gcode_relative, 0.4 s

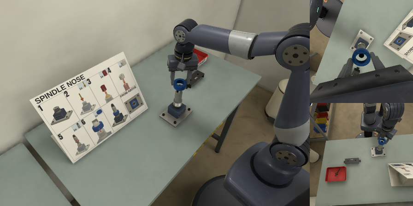R 509 98 211, 0 0 -100, 57 82 0, 54. Base. Camera 66 616 800, 52 -44 -73, -65 -76 0

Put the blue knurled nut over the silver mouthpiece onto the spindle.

G91 G1 X-0.3 Y0.0 Z-4.6 A0.0 B0.0 C0.0 S41.0
